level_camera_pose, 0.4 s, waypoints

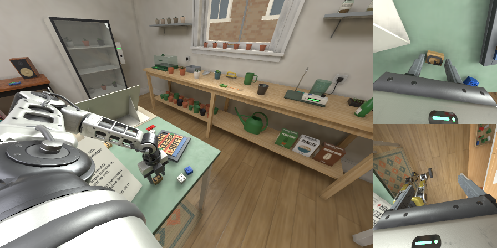R 439 133 -101, 0 100 0, 77 0 -64, 110. L -133 523 314, 0 100 0, 75 0 67, 51. Base. Head 40 36. Camera 1374, 0 59 81, 100 0 0
R610533225500600500577500436110 L467631329500600500575500567051 B500500500 E500500

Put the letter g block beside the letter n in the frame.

L467632329500600500575500567061
